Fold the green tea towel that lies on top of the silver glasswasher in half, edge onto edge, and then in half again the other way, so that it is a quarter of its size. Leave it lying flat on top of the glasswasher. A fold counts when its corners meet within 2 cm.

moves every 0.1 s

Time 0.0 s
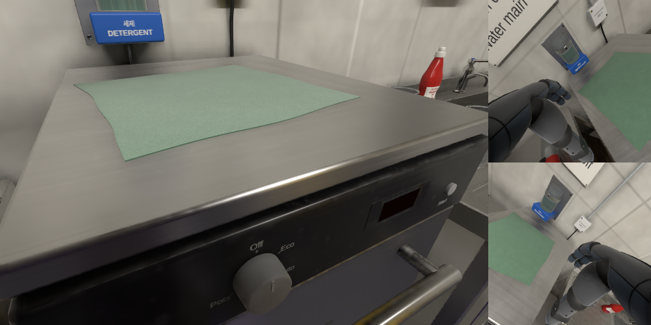C529 R551456330500600500455500589083t517489604i526592607m507592607e620455290 L463469302499600499545500411083t517511604i526408607m507408607e415444235 E473530

R499498498 L499499498
R499499498
hold
Re502497499 L500500498e500498500
Re503494498 Le499496500
R500499498e504493497 Le498495500
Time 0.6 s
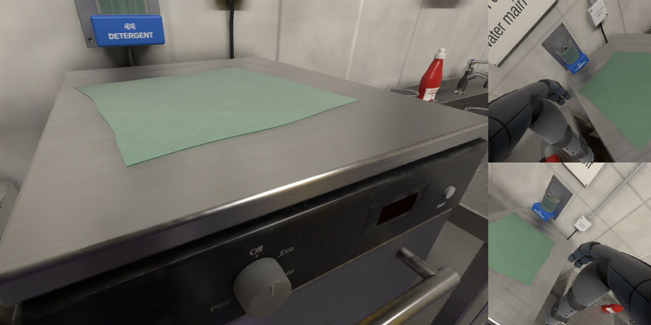C529 R551458330500600500455500589083t517489604i526592607m507592607e621456290 L463471302499600499545500411083t517511604i526408607m507408607e415445235 E473530

Re504492497 Le498495500
Re504491497 Le498493500
Re505489496 Le498492500
Re505488496 Le498491500
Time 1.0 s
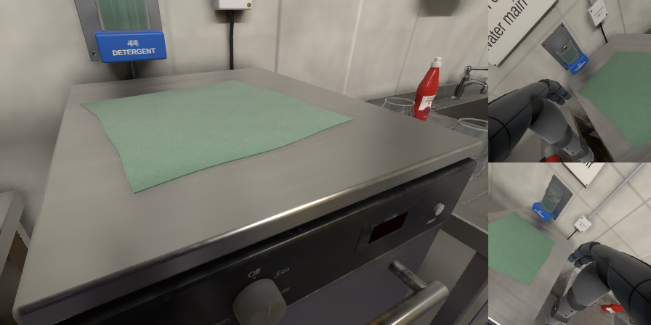C529 R551465331500600500455500589083t517489604i526592607m507592607e623459288 L463478302499600499545500411083t517511604i526408607m507408607e413449235 E473530

Re505487496 Le498491500
Re505486495 Le498490500
Re505486495 Le498491500
Re504486496 Le498491500
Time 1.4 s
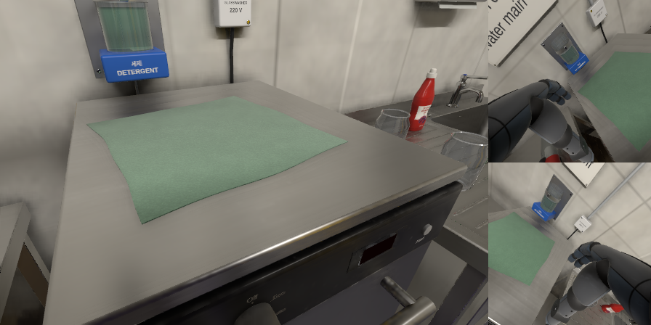C529 R551474331500600500455500589083t517489604i526592607m507592607e626462287 L463487303499600499545500411083t517511604i526408607m507408607e412453235 E473530

Re504486496 Le499491501
Re504485496 L500499498e499490500
Re503486497 Le499491500
Re503487497 L500499497e499492500
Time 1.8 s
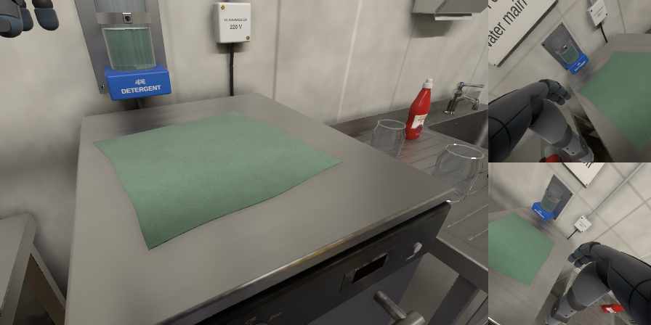C529 R551483331501600500455500589083t517489604i526592607m507592607e628465285 L463496303499600499545500411083t517511604i526408607m507408607e412458236 E473530

Re502487498 Le499493501
Re502485498 Le499491501
R499498498e502485498 Le500490500
Re501489498 Le500493501
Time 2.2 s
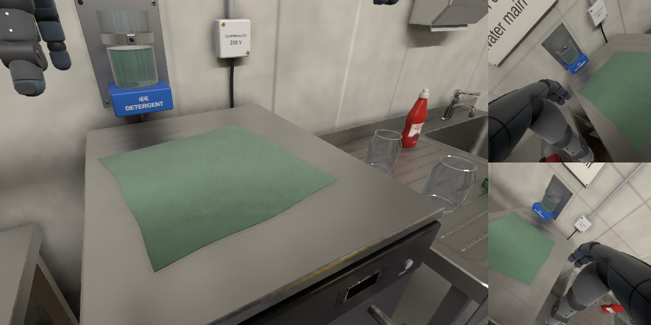C529 R551491331500600500455500589083t517489604i526592607m507592607e629467283 L463504303499600499545500411083t517511604i526408607m507408607e411462236 E473530

R500497498e501493500 Le500496500
Re500494500 L500497498
hold
hold
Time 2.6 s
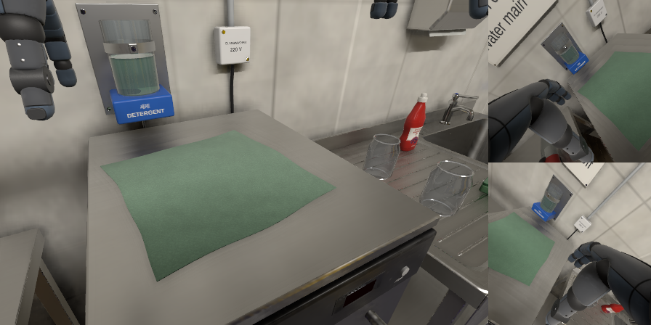C529 R551494331500600500455500589083t517489604i526592607m507592607e630468283 L463508303499600499545500411083t517511604i526408607m507408607e411464236 E473530

hold
hold
E503504
E518521
E538544
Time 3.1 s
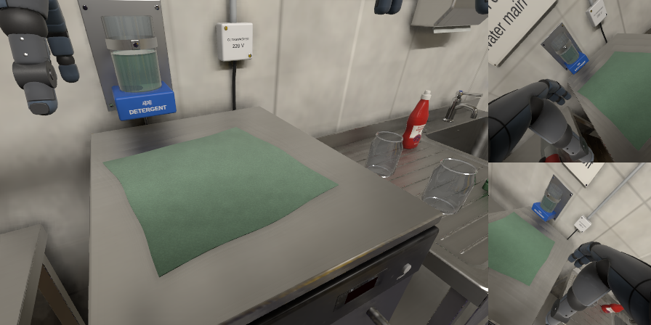C531 R553494331500600500456500590083t517489604i526592607m507592607e631467281 L464507304499600499544500410083t517511604i526408607m507408607e411463238 E474531

E550557
E543549
hold
hold
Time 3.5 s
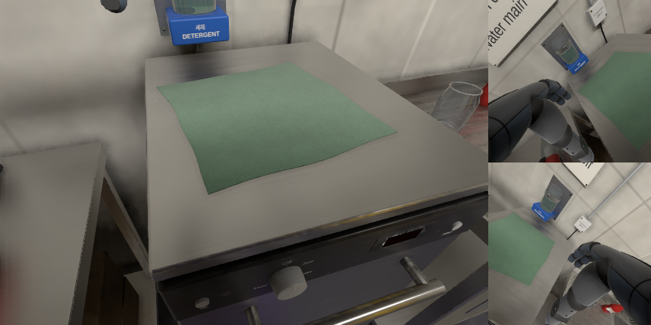C542 R570489322500600500473500596083t517489604i526592607m507592607e638463259 L479503312499600500527500404083t517511604i526408607m507408607e415459257 E484543

hold
hold
hold
hold
R498500499t500501500i500499500m500499500 L499500499t500499500i500501500m500501500
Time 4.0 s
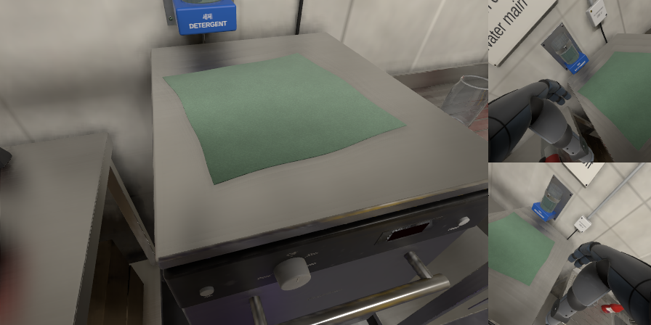C543 R572489322500600500474500597083t517489604i526592607m507592607e638463258 L480502313499600500525500403083t517511604i526408607m507408607e415458258 E485544

R494508503501498501500t500511501i500488500m500488500 L502506501501501500500t500489501i500512500m500512500
R488518507502496501500 L506513503502502500500
R483526511503495502500t500515501i500488500m500488500 L510519505504503500500t500485501i500512500m500512500
R480531514504493503500t500513500i500489500m500489500 L512524506505504500500t500487500i500511500m500511500
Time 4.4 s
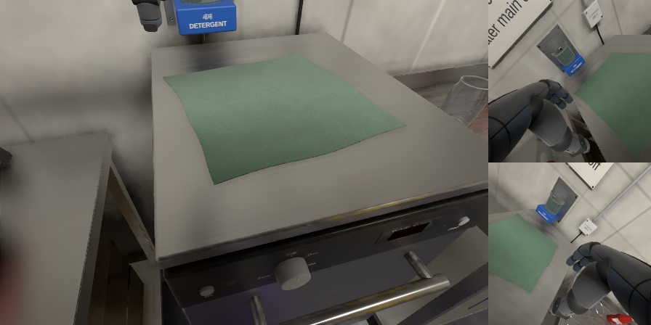C543 R566498326498600503469497595062t517502606i526579607m507579607e637464260 L483509315499600504522504403062t517498606i526421607m507421607e417462259 E485544

R476536516505491503500t500513500i500488500m500488500 L514527507505505500500t500487500i500512500m500512500
R474538518505490503500t500512500i500488500m500488500 L516528508506506500500t500488500i500512500m500512500
R473539519505489504500t500505500i500490500m500490500 L517528508507506500500t500495500i500510500m500510500
R472539520506489505500t500503500i500495500m500495500e484512520 L517528508507506500500t500497500i500505500m500505500e514518504
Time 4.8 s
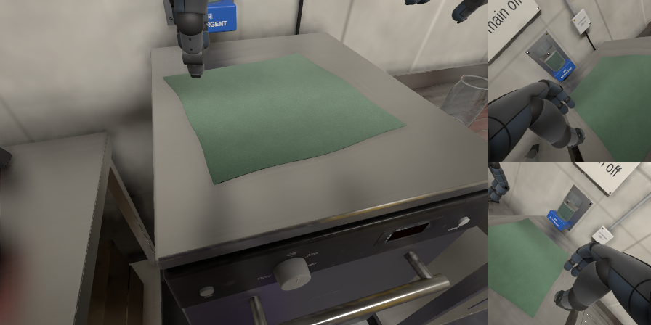C543 R555516335492599509454488588037t517514606i526566607m507566607e632469267 L490522320500599512514512402037t517486606i526434607m507434607e422470261 E485544

R472539519507488506500t500502500i500497500m500497500e483513520 L516528508508507500500t500498500i500503500m500503500e514517503
R474538518508486506500t500499500 L515528508509508500500t500499500i500503500e512518502
R477536516508485505500t500507499i500493498m500496499 L514527507509509500500t501489499i500509498m500506499
R480532514508485506500t500502500i500499500m500499500 L512525506509509500500t500496499i500504499m500502499
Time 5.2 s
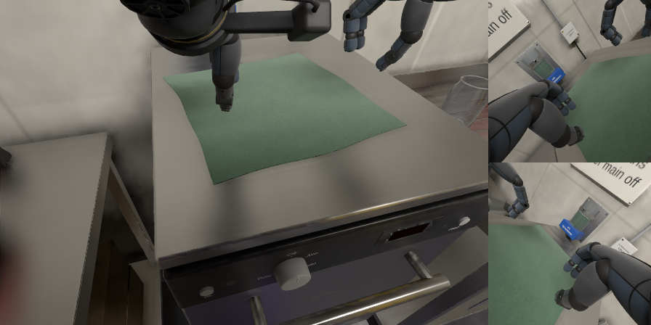C543 R544532343481597516438475575031t517516605i526563606m507563606e625475275 L497534324501597525501525403027t517481605i526439606m507439606e427478262 E485544

R485527510507486506500t500507499i500495499m500497499 L509521504509508500500t499500500i500499500m500499500
R489523506506487505500t500499500i500502500m500502500 L505519502508507500500
R490517504506489504500i500502500m500502500e481486518 L503515500507506500500t500503501
R493510502505493503500e480474521 L501510499505504500500
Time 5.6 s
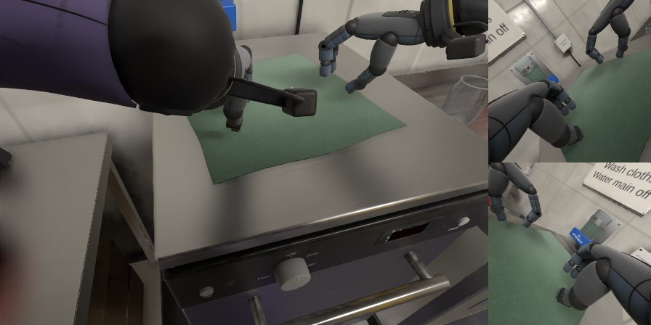C543 R539542347471594520428465560030t517518605i526563606m507563606e618476281 L500542326504594535492535407031t517483606i526436607m507436607e428485261 E485544

R499505501504495502500e481472516 L500506499503503499500
R501504500503496502500e484482512 L499505499503503499500
R500505499502495502500e485491510 L499505499503503500500
R499506499503494502500e485495509 L500505499504503500500
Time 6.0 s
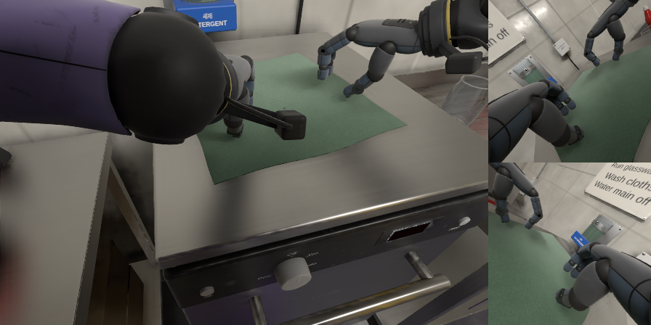C543 R540545348466592522425460553032t517517605i526564606m507564606e612467286 L500545327506592539488539409032t517483606i526436607m507436607e428488260 E485544

R499507498503493502500e488501507 L500507498504504500500
R498505497503494502500 L499505498504503500500
R499505497502496501500 L498505498503502500500
hold
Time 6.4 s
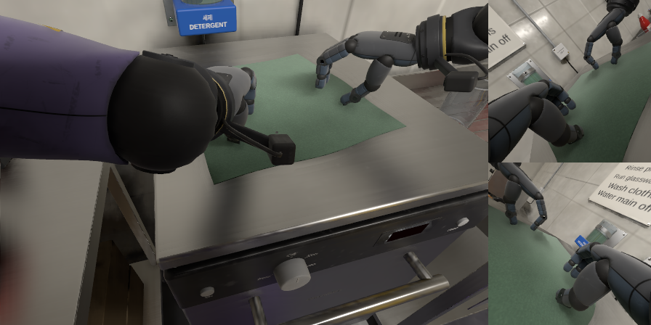C543 R539548347462590522422456546032t517517605i526564606m507564606e609469288 L500547327508590543484544412030t517482606i526436607m507436607e427491259 E485544

R499500499500499500500
R499499499 Lt499503500
hold
Lt499504500
Lt499504500
R499497498 Lt499505500
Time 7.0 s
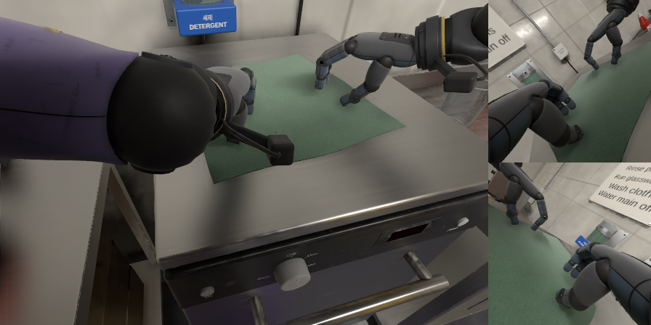C543 R539548347462590522422456545032t517517605i526564606m507564606e608469288 L500547327508590543484544411030t517482605i526436607m507436607e427491259 E485544

hold
R499497498
Lt498505501
hold
Lt498505501
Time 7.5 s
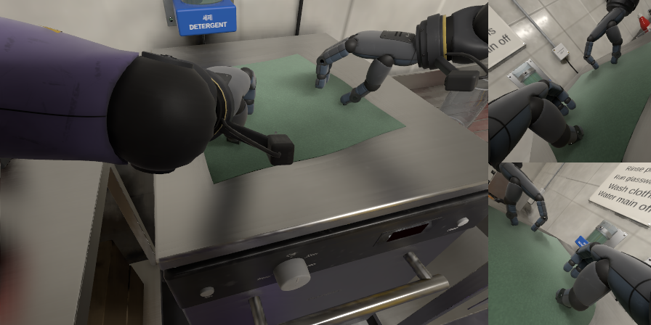C543 R539548347462590522422456545032t517517605i526564606m507564606e609468288 L500547327508590543484544412030t517482605i526436607m507436607e427491259 E485544

R499500498 L499502498t498506501
R499502498e500506500 L499505498
R499503499e500508500 L498507498
R499502499 L498507498
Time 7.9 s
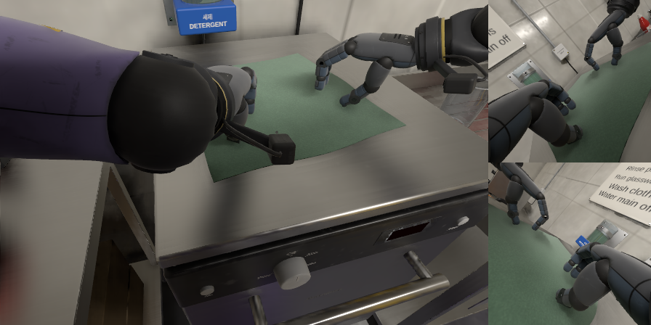C543 R539548347462590522422456545031t517517605i526564606m507564606e609470288 L501547327508590543484544412029t516481605i526436607m507436607e427491260 E485544

Lt499508501
Lt499509501
Rt500499501
R498500497 L497506499t500510501
R498499491t500498501 L494502496e498498500
R497499484e515509490 L491500493t499511500
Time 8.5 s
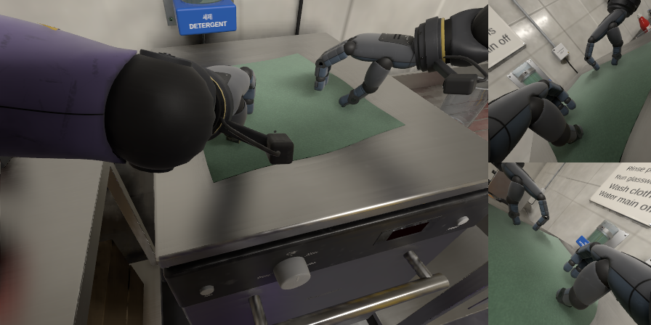C543 R539548346462590522422456545031t516518606i526564606m507564606e610470287 L500547326508590543484544411029t517481606i526436607m507436607e426490259 E485544

R495499476 L488500489
R494499471 L486501486t498510500
R493499470t501497500 L487501486
R493500472t501497500 L487501487
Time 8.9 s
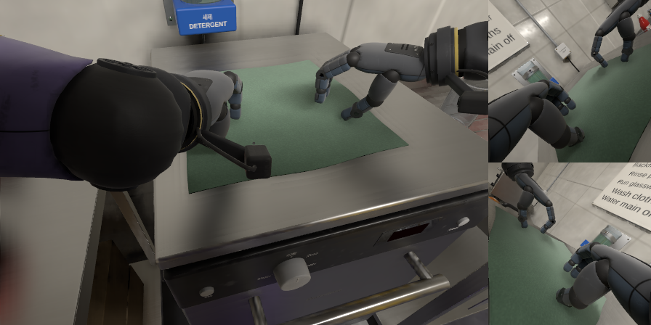C543 R537548336462590522422456545031t516517606i526564606m507564606e619477280 L495547322508590543484544412034t517485605i526436607m507436607e421490258 E485544

R492500474t501497500 L488502488
R493499476 L490502490t498506500
R494499478 L491502491
R494500479t502497500 L491502490t498505500e492498497
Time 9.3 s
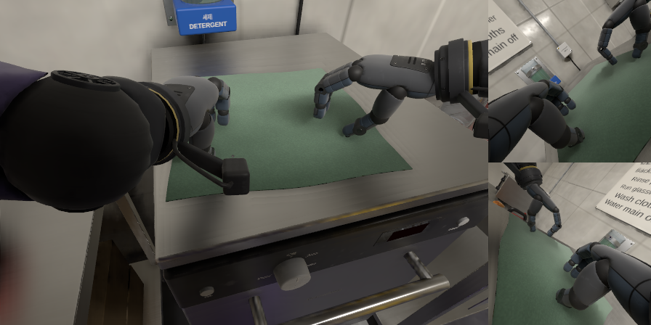C543 R534548326463590522422456545032t516517606i526564606m507564606e626490270 L491547319508590543484544412034t517486605i526436607m507436607e416490256 E485544

R493500475e506518484 L489502489e491497497
R490500468 L487501487t499505501
R489500467 L487501486t499504501
R490500470 L488501487
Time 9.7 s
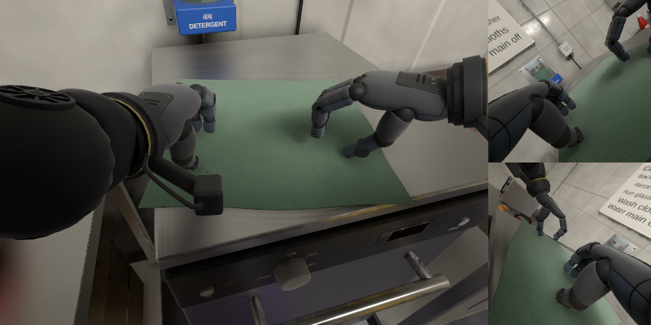C543 R531548315463590522422456545032t517517605i526564606m507564606e628498262 L487547314508590543484544412034t516485606i526436607m507436607e412489254 E485544

R492500477t501496501 L491501490
R494499484 L494501493t499504500
R497496490500499501500 L495498495500500500500
R499491493500498502500 L496492495501501500500t499503500
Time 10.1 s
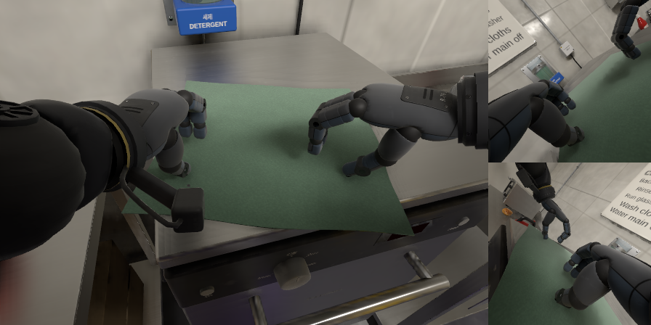C543 R529548308462590522422456545033t517515606i526564606m507564606e629501258 L485547312508590543484544412034t517485606i526436607m507436607e409489252 E485544

R503484491501496503500 L495484492503502500500
R507480486502495504500t499502499 L492480488504502499500t500498500e486490494
R512480479502494504500 L486480481505503499500t501497500e480490489
R516483471502492505500 L481482474506503499500t501496500e473493482
